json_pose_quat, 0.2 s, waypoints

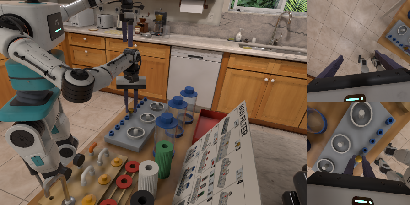R 461 -151 60, 0 0 -100, -100 1 0, 26. L 460 252 295, 0 0 -100, 21 -98 0, 128. Base. Camera 422 -960 536, 16 87 -47, 99 -15 5
{"right": {"position": [0.461, -0.151, 0.060], "rotation": [0.001, 0.705, -0.709, -0.002], "gripper": 0.026}, "left": {"position": [0.460, 0.252, 0.295], "rotation": [0.002, 0.994, 0.105, 0.002], "gripper": 0.128}, "base": [0.000, 0.000, 0.000]}

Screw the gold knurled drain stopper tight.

{"right": {"position": [0.461, -0.151, 0.061], "rotation": [-0.001, 0.703, -0.711, -0.005], "gripper": 0.039}, "left": {"position": [0.460, 0.253, 0.295]}}
